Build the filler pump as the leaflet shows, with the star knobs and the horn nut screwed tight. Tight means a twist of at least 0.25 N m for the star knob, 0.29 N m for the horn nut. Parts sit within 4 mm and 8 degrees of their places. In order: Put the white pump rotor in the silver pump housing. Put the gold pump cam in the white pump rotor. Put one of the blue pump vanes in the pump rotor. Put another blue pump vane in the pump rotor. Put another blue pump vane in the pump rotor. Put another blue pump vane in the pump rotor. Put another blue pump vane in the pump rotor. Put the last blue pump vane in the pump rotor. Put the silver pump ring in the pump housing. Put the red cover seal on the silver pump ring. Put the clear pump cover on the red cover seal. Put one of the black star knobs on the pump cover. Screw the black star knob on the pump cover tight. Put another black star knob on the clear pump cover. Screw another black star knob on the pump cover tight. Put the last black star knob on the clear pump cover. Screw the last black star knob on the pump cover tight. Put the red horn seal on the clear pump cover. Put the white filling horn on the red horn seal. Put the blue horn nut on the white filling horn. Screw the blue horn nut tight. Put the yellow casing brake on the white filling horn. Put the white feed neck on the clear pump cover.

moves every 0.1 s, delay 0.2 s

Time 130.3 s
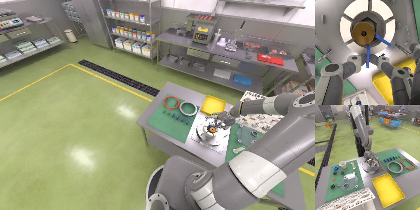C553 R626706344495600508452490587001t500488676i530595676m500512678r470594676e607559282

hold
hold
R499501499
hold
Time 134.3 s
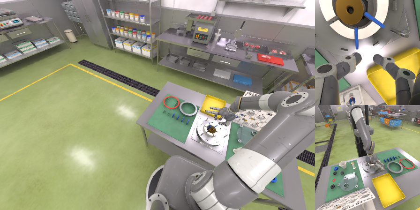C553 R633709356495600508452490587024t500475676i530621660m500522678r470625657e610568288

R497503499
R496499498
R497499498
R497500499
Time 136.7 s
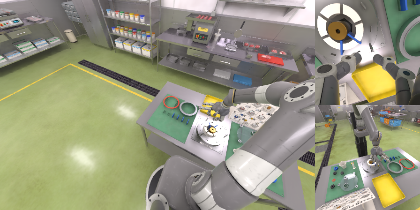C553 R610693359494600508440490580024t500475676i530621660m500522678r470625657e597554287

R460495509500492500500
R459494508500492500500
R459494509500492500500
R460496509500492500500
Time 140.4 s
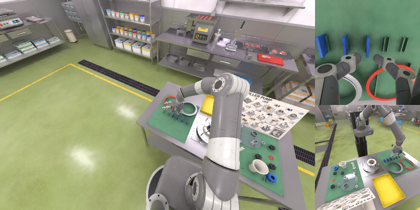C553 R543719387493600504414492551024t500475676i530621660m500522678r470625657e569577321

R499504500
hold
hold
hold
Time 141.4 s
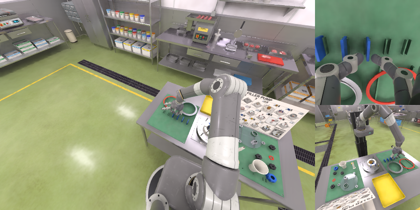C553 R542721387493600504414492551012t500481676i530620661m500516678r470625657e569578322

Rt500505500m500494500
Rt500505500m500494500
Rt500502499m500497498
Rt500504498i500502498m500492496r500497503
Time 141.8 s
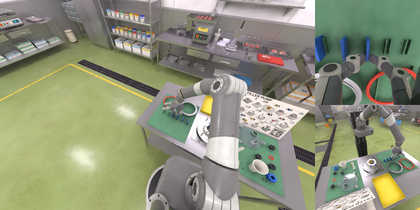C553 R542721387493600504414492551003t500485676i530620661m500511679r470625657e569578322

Rt500508496i500498501m500486493r500493506
Rt500509496i500494504m500485493r500493506
Rt500509496i500494505r500492506
Ri500496503r500492506
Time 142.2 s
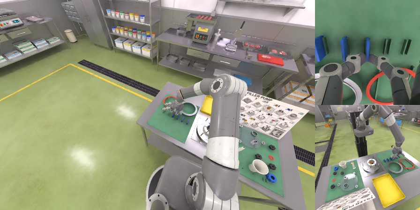C553 R542721387493600504414492551001t500486676i530614666m500510678r470619662e569578322

Ri500498501r500492506
Rr500492505
Ri500498501r500492505
R500498500i500495503r500493504
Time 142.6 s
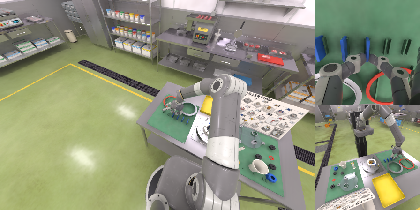C553 R542721387493600504414492551001t500486675i530609670m500510678r470610669e569578322

R501496500i500494503r500492504
R501493500
R500491499i500495502r500494503
R500490499i500495503r500494503
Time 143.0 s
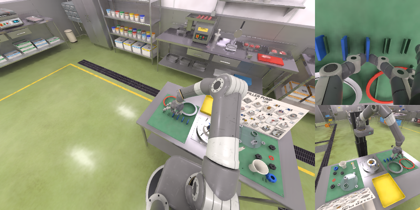C553 R543720387493600504414492551001t500486675i530603673m500510678r470600674e569577322

R500489499i500494503
R500490500
R500492500
R500495500
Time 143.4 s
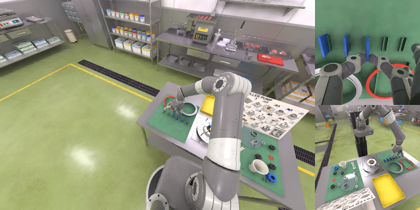C553 R542715387493600504414492551001t500486675i530596676m500510678r470595676e569574320

hold
hold
hold
R500492500
R501484500
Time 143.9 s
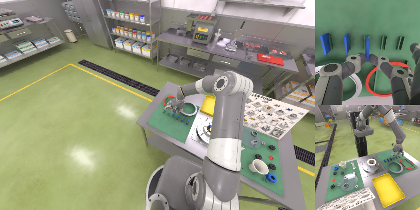C553 R542714387493600504414492551001t500486675i530596676m500510678r470595677e569573319

R501480499
R501480499
R504477498500502500500
R509476494500505500500
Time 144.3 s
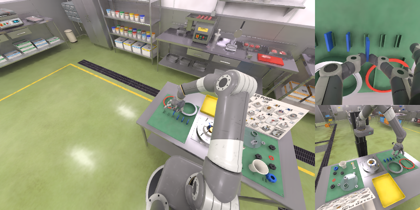C553 R543707386493600504414492551001t500486675i530596676m500510678r470595677e570568316

R516480489500509500500
R523486485500513500500
R528490482499515500500
R529491480499516501500
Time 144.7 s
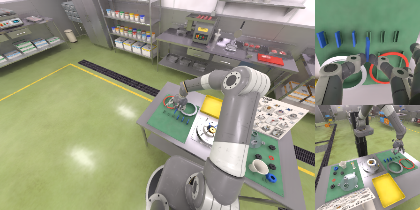C553 R548698383493600505420491560001t500486675i530596676m500510678r470595677e571560309

R528492480499516501500
R529493481499516500500
R530494482500516500500
R530494482500516500500
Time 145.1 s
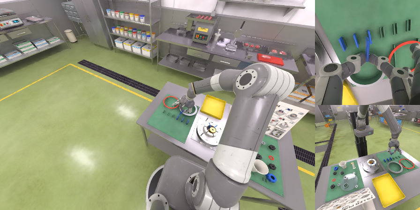C553 R560694374494600506437491577001t500486675i530596676m500510678r470595677e575554301

R531493481499516500500
R530492482499516500500
R528493482499516500500
R529493482499516500500
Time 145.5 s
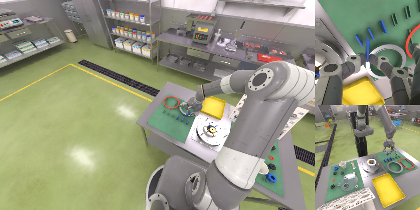C553 R573691366495600508458491590001t500486675i530596676m500510678r470595677e577548294

R529493481500515500500
R530495480500515500500
R532497480499515500500
R531500480499515500500
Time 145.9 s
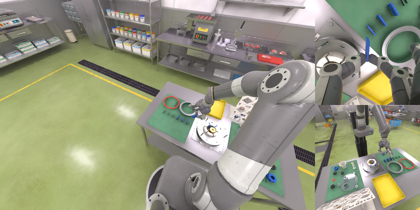C553 R586688357497600508481491598001t500486675i530596676m500510678r470595677e579544287

R532501480499515500500
R533501480500515500500
R533501480500514500500
R532502481499514500500
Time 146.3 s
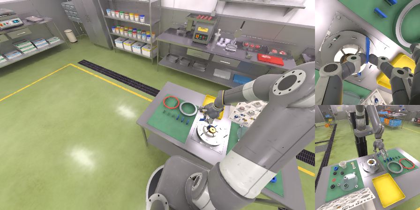C553 R600688348499600508505492600001t500486675i530596676m500510678r470595677e582543282

R532502481499515500500
R532502481500515499500
R533501479500515499500
R532501479500514500500
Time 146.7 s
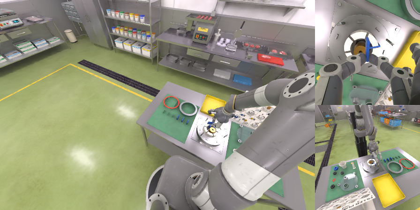C553 R614689340500600508527492596001t500486675i530596676m500510678r470595677e585543279

R529504480500513500500
R523510483500511500500
R515519490500508500500
R508526496
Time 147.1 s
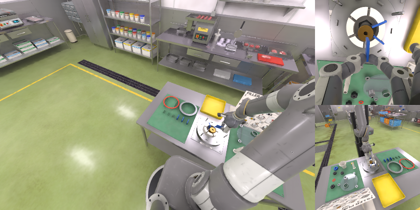C553 R627691331502600508547492588001t500486675i530596676m500510678r470595677e590544277

R504522498499501499500
R502512499
R500505500
R499503500
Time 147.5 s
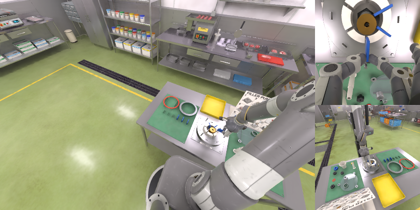C553 R631700329503600507551493586001t500486675i530596676m500510678r470595677e594549281

R500502500501500500500
hold
hold
hold
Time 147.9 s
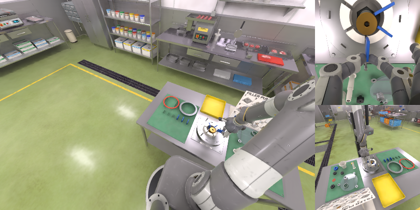C553 R631701329503600507551492586001t500486675i530596676m500510678r470595677e595550281

hold
R500501500
R500502500
R499502499
R499502499
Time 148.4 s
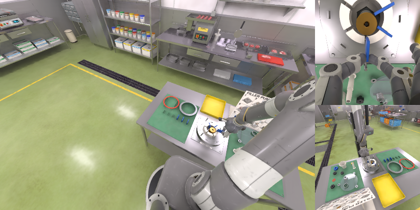C553 R631701329503600508551492586001t500486675i530596676m500510678r470595677e595550282

R499502499
hold
R499501500
hold
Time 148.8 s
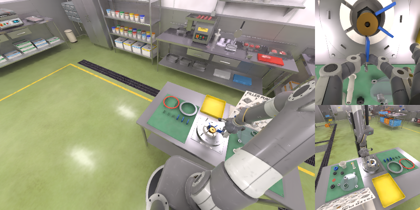C553 R630702328503600508551492586001t500486675i530596676m500510678r470595677e595550282

hold
hold
hold
R500500500
hold
R501500500
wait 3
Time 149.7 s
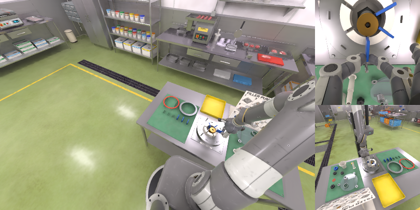C553 R630703328503600508551492586001t500486675i530596676m500510678r470595677e595550282

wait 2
R500501500
hold
R500501501
R500502501
R500502500
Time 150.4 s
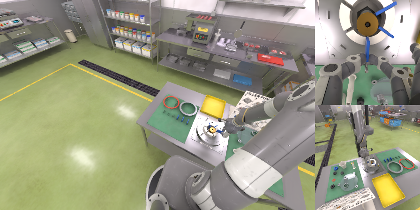C553 R630703329503600508551492586001t500486675i530596676m500510678r470595677e595551282

R500501500
R500501500
hold
hold
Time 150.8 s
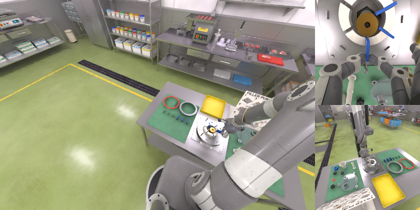C553 R630704329503600507551492586001t500486675i530596676m500510678r470595677e596551283

hold
R501502500
R501504500
R501506500
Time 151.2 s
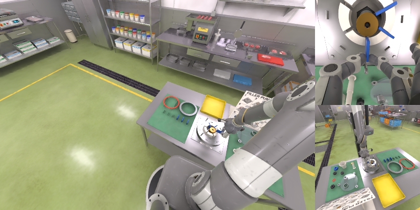C553 R631704329503600508551492586001t500486675i530596676m500510678r470595677e596551283

R500507500
R499508500
R499508500
R500508500
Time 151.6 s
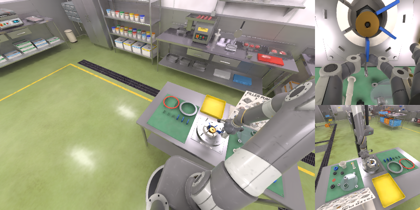C553 R631707329503600507551492586001t500486675i530596676m500510678r470595677e597553284

R500507500
R500505500
R499504500
R499504500
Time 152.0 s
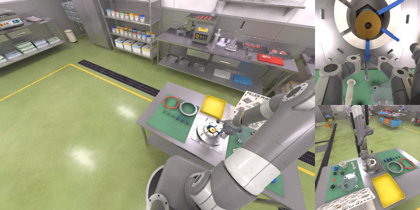C553 R631710329503600507551492586001t500486675i530596676m500510678r470595677e599555286

R499503501
R499501501
hold
R499499500
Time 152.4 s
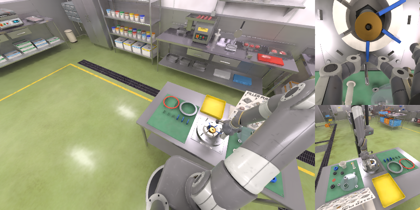C553 R630712329503600507551492586001t500486675i530596676m500510678r470595677e599556287

hold
hold
Rt500507498i500499500m500489496
Rt500502499m500496499
Rt500499500i500501500m500501500
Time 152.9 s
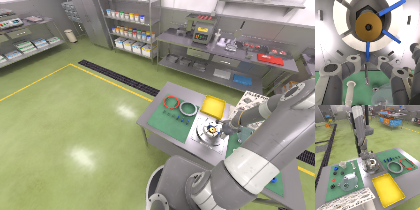C553 R630711329503600508551492586001t500486675i530595676m500510678r470595677e599556287

Rt500498500i500501500m500502500
Rt500497500m500503500
Rt500496500m500504500
Rt500491500i500514492m500509500r500515492
Rt500493500i500520488r500522487
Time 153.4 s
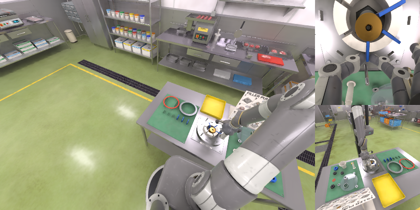C553 R630711329503600508551492586006t500484676i530596676m500513678r470595677e599556287

Rt500495500i500522486r500522486
Ri500515489m500503500r500515489
Ri500509493r500509493
Rt500499500i500504496r500506495
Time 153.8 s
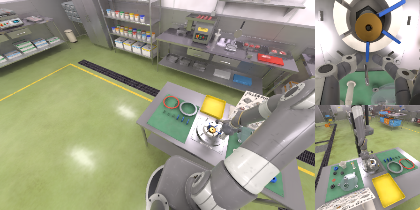C553 R630711329503600508551492586021t500476676i530618663m500521678r470617664e599556286

Ri500505496
hold
Rr500501499
Ri500501499
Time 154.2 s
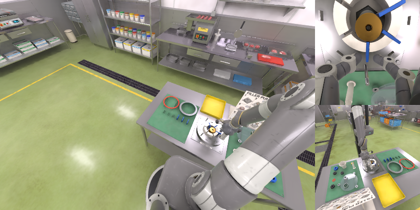C553 R630711329503600508551492586023t500476676i530623659m500523678r470624658e599556286

hold
R500499500
R500491500
R500482500
R500473499
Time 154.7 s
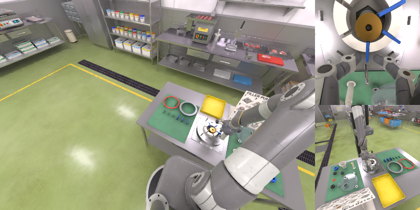C553 R630711329503600507551492586024t500475676i530625657m500523678r470625657e598555286

R498469500
R493472503500496501500
R487479506499491501500
R481488510499487500500
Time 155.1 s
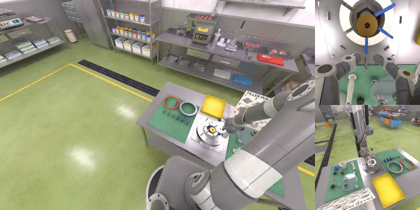C553 R629699329503600508550492586024t500475676i530625657m500523678r470625657e593547280

R476494513500485500500
R475497514500484500500
R475497513500483500500
R475497512500483500500
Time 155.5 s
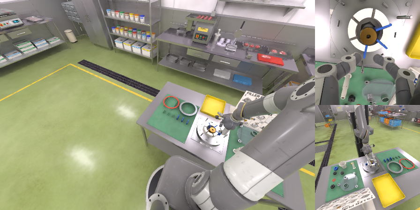C553 R621694334501600508532492594024t500475676i530625657m500523678r470625657e589545279

R474497512500483500500
R473497512500484500500
R474496513500484500500
R476496513500483500500
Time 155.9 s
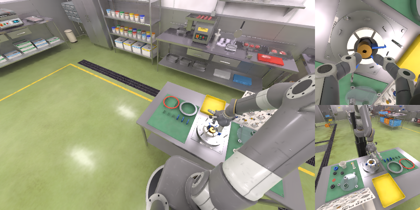C553 R609693339500600508506492600024t500475676i530625657m500523678r470625657e586544281

R476496512501483500500
R475496512501484501500
R474496512500484501500e500501502
R474497512500484500500
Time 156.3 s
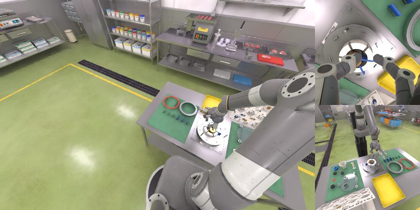C553 R598691345498600508481492598024t500475676i530625657m500523678r470625657e583544282

R475497512500483500500
R474498513500483500500
R473501514500484500500
R469506517500485500500
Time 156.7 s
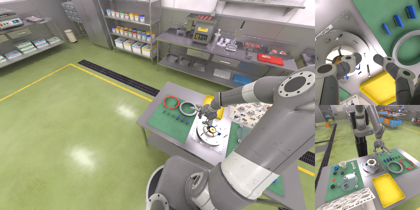C553 R587690350496600507456492590024t500475676i530625657m500523678r470625657e582544284

R466510519500485500500
R464511521500485500500
R463511522501485500500
R462512522501486500500
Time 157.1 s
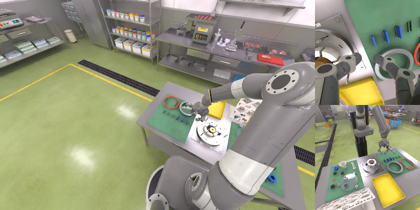C553 R573693358494600505436492577024t500475676i530625657m500523678r470625657e580549293

R462513521501486500500
R465514519501486500500
R470516517500487500500
R480522512500491500500
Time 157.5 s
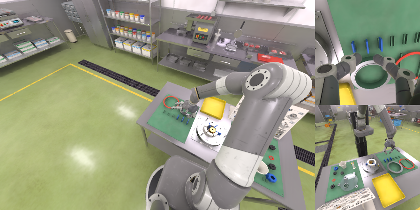C553 R557698368493600505421492560024t500475676i530625657m500523678r470625657e575556303

R489526507501495501500
R496525502
R500520500
R500511500
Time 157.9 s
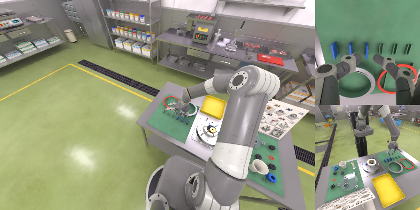C553 R549708373492600504414492550024t500475676i530625657m500523678r470625657e574564311

R500503500
hold
hold
R500502500
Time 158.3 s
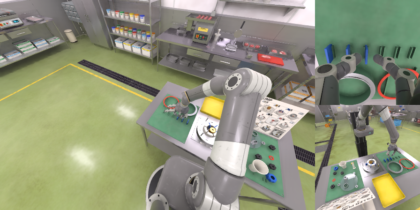C553 R549712373492600504414491551024t500475676i530625657m500523678r470625657e574565312

R500504500
R500507500
R500509500
R499511500
